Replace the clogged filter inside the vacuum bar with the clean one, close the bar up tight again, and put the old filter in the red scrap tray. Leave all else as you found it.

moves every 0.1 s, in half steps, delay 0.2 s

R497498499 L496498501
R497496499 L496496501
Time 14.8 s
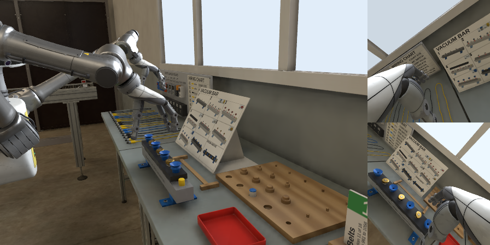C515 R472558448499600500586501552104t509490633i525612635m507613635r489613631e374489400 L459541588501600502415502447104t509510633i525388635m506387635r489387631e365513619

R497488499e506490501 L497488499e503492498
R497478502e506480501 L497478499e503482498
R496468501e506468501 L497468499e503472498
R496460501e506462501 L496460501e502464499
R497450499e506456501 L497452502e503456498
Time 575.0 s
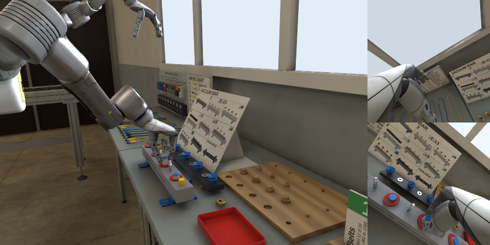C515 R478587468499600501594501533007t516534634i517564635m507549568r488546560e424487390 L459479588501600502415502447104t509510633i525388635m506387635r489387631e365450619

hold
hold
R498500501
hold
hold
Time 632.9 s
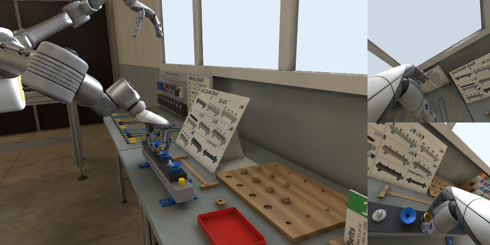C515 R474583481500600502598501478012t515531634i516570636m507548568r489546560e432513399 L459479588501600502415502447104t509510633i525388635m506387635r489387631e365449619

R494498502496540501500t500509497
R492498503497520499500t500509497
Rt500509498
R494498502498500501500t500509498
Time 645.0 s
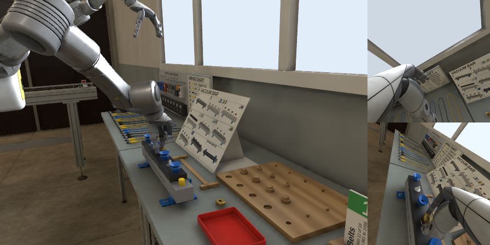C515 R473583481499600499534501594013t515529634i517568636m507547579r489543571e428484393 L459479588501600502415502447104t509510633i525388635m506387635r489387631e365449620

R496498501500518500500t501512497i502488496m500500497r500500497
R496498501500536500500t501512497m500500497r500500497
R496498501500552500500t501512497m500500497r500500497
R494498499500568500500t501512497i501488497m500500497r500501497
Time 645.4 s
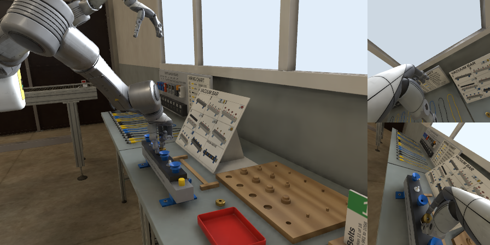C515 R473583481498600499542501591012t515530634i517568635m507547575r489544567e427486392 L459479588501600502415502447104t509510633i525388635m506387635r489387631e365448620

R496498501501580497500t501512497m500500497r500501497
R496498501501590497500t501511498m500500497r500501497e508556504
R496498501501596497500t500511497m500500497
R496498501500596500500t500511497m500500497r500501498
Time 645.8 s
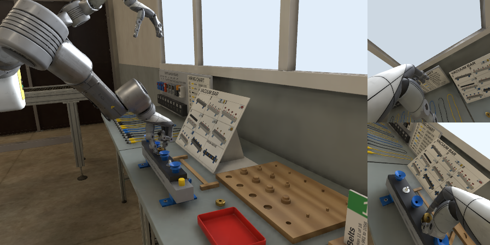C515 R473583481498600500580501560011t515530634i516569636m507547572r489544563e425495390 L459479588501600502415502447104t509510633i525388635m506387635r489387631e365448620

R496500501498594501500t500511497m500501498
R494498502497590499500t500510497m500501498r500502499
R494498502497582499500t500511497e538576559
R494498502497568499500t500510497
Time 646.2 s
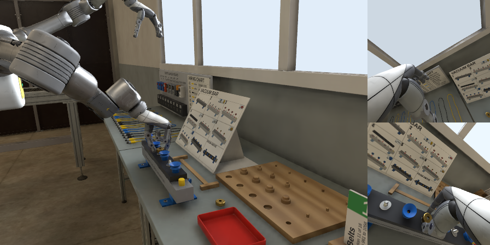C515 R474583481499600502600502497012t515531634i516569636m507548568r489546560e430510397 L459479588501600502415502447104t509510633i525388635m506387635r489387631e365448620

R494498502496552501500t500510498
R494498502497536502500t499510498
R494498502498520501500t499510498
Rt499510498
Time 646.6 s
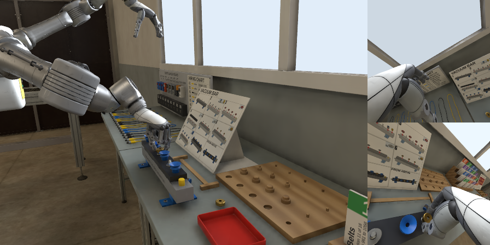C515 R474583481500600502589501454012t515531634i516569636m507548567r489547560e435519405 L460479588501600502415502447104t509510633i525388635m506387635r489387631e365448620

Rt499510498
Rt499510497
R496498501500500500500t499510497
Rt499510497
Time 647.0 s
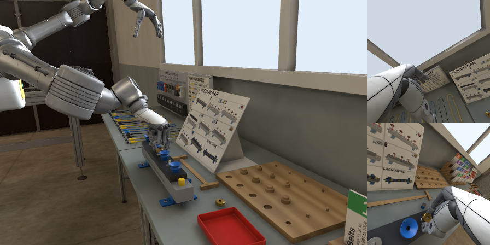C515 R474583481500600502586501449012t515531634i516569636m507548567r489547560e435520406 L459479588501600502415502447104t509510633i525388635m506387635r489387631e365448620

Rt499510498
Rt499510498
Rt499507498i502490497
Rt500502499i501497499
Rt500499500i500501500
hold
Rt500499500i499500500
Rt500499500i499500500
R498498501t500497500i500503500
Rt499494500i500507499m500500502r500498504
Rt499495500m500499508r500499505
R497496499t499498500i500503499m500499509r500499506
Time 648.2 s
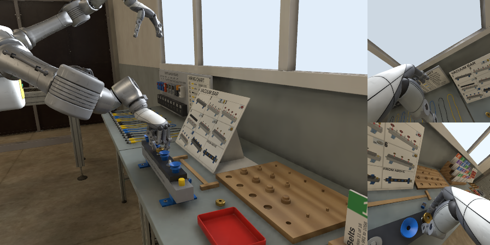C515 R474583481500600502586501449017t515528634i516573636m507548567r489547560e435520406 L459479588501600502415502447104t509510633i525388635m506387635r489387631e365448620

R497496499500496500500m500499508r500499506
R497498499498484501500i500499500m500500505r500499505
R496500501498468501500i500499500r500498504
R496498501500450500500m500500502
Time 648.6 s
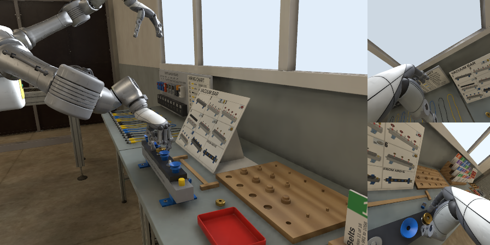C515 R474583481500600502587501451022t514525634i516578635m507547577r489545568e435519405 L459479588501600502415502447104t509510633i525388635m506387635r489387631e365448620

R496498501500436500500
R497498499502422499500
R497498499502412499500e469420451
R497496499502406499500
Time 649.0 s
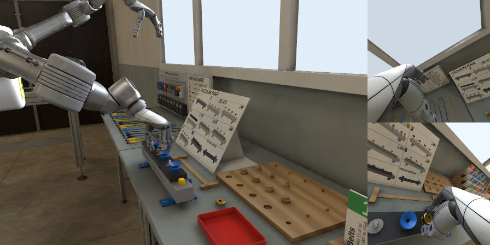C515 R473583481499600500599501486021t514525634i516578635m507547580r489543571e431510397 L459479588501600502415502447104t509510633i525388635m506387635r489387631e365448620

R497496499503404501500
R497496499503404501500
R497496499503408501500
R497496499503418501500
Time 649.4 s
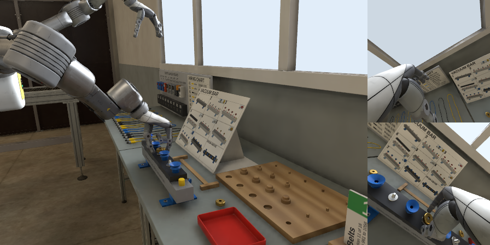C515 R473584481499600499587502550021t514525634i516578635m507547580r489543571e425495390 L459479588501600502415502447104t509510633i525388635m506387635r489387631e365448620

R498496501503428501500
R498494501503444501500
R498494501501460502500
R496496501501480502500
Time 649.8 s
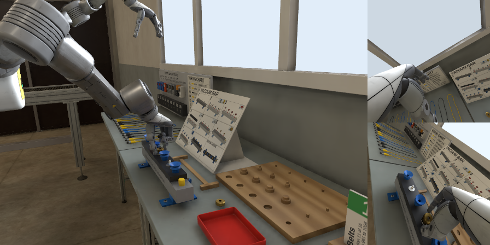C515 R473584481499600499547501588021t514525634i516578635m507547580r489543571e427485392 L459479588501600502415502447104t509510633i525388635m506387635r489387631e365448620

hold
hold
hold
Rt500502500i500499500
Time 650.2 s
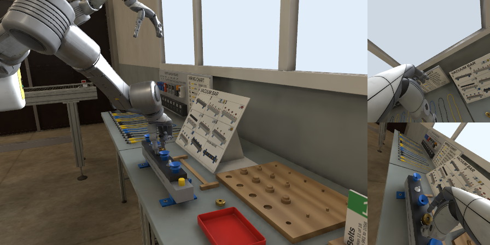C515 R473583481499600500535501594021t514525634i516578635m507547580r489543571e428483394 L459479588501600502415502447104t509510633i525388635m506387635r489387631e365448620

Rt501505500i500496500
hold
Rt501505500i500496500
Rt500499500i500496500
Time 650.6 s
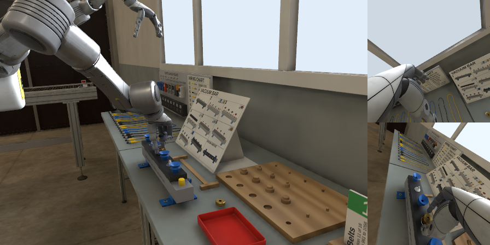C515 R473583481499600500535501594017t515528634i516575635m507547580r489543571e428483394 L459479588501600502415502447104t509510633i525388635m506387635r489387631e365448620

Rt500499500i500496500
Ri500496500
Ri500496500
Ri500495500
Ri500495500
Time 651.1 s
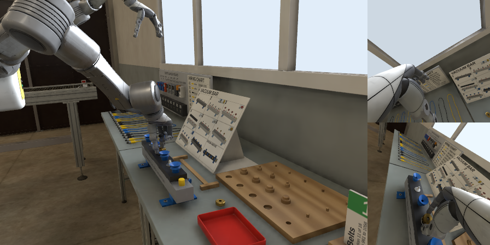C515 R473583481499600500535501594015t515527634i516569635m507547580r489543571e428483394 L459479588501600502415502447104t509510633i525388635m506387635r489387631e365448620

Rt500505499i500497499
Rt501509498i501493498m500500498r500501498
Rt501513497i502489496m500500496r500500497
Rt501512497r500500497
R497496499499502498500t501512497i502488496m500500497r500500497
R497496499499514498500t501512498m500500497r500500497
R497498499500530500500t501511498i502489497m500500497r500500497
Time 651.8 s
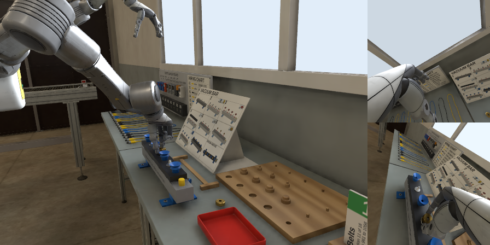C515 R473583481499600500535501594012t515529634i517568635m507547576r489543568e428483394 L459479588501600502415502447104t509510633i525388635m506387635r489387631e365448620

R496498501500550500500t501511498m500500497r500501497
R496498501500564500500t501511497i501489497m500500497r500501497
R496498501502578499500t501511497m500500497r500501497
R496498501501588497500t501511497m500500497e506554501
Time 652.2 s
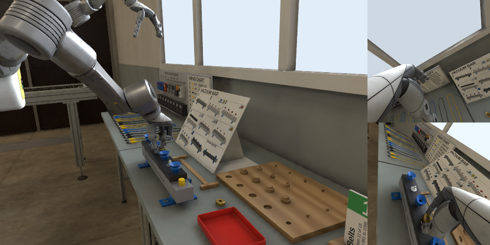C515 R473583481498600499558502582012t515530634i517568635m507547572r489544564e426489391 L459479588501600502415502447104t509510633i525388635m506387635r489387631e365448620

R496498501499594498500t501510498m500501497r500501498
R497496502499596498500t501510498
R496498501499594498500t500510498r500502499
R496498501497590499500t500510498m500501499
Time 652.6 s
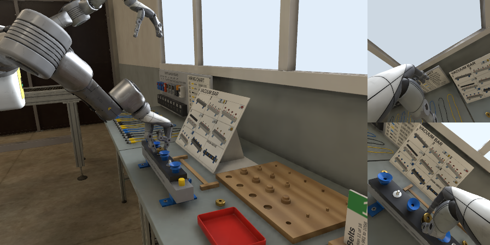C515 R473583481498600501595501533012t515530634i516569636m507548569r489545561e427500392 L459479588501600502415502447104t509510633i525388635m506387635r489387631e365448620

R494498502498582501500t500510497i502487496e538574559
R492498503497572499500t500510497i502488496
R494498502496556501500t500510497
R494498502497540502500t500510498i502488497
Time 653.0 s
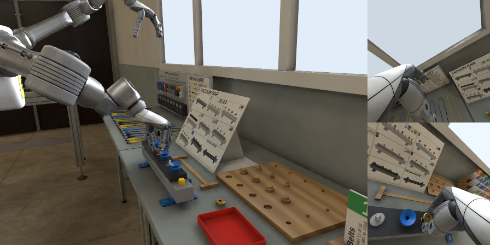C515 R474583481499600503596501472012t515531634i516569636m507549567r489547560e433515401 L460479588501600502415502447104t509510633i525388635m506387635r489387631e365448620

R494498502498522501500t500509498
Rt500509498
Rt500509498
Rt500509498
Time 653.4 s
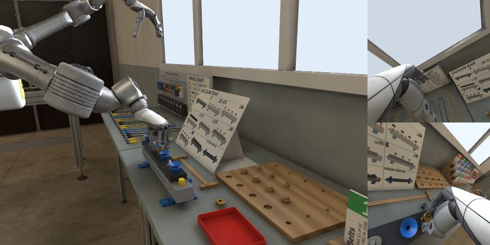C515 R474583481500600502586501449012t515531634i517570636m507549567r489547560e435520406 L459479588501600502415502447104t509510633i525388635m506387635r489387631e365448620

Rt500506499i501491498
Rt500502500i500497500
Rt500499500i500501500
hold
Ri500500499
Rt500498500i500500499
Rt499496500i500502500
